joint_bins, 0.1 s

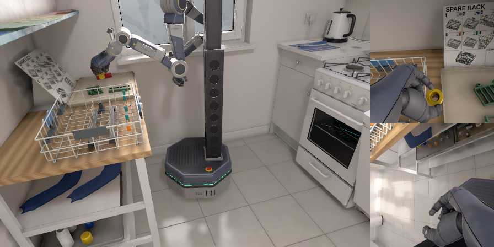R joints -6 -45 0 100 60 -70 0, 68 -3 828, -60 77 -22, 67 33 -67, 12, tips 15 27 124, 15 66 125, 7 43 74, -10 41 66, -21 39 60. L joints 52 7 -33 116 18 -77 30, 478 269 1001, 29 -43 -86, -83 -56 0, 18, tips 15 -24 124, 15 -71 125, 6 -45 65, -10 -42 59, -22 -41 53. Torso joints 673. Base. Camera -1 1399 1328, 5 -87 -50, -100 -2 -6

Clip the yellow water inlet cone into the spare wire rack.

128 128 128 128 128 128 128 33 128 128 128 128 128 128 128 128 128 128 128 128 128 128 128 141 133 124 121 136 129 123 8 128 128 128 128 128 128 128 128 128 128 128 128 128 128 128 128 128 128 128
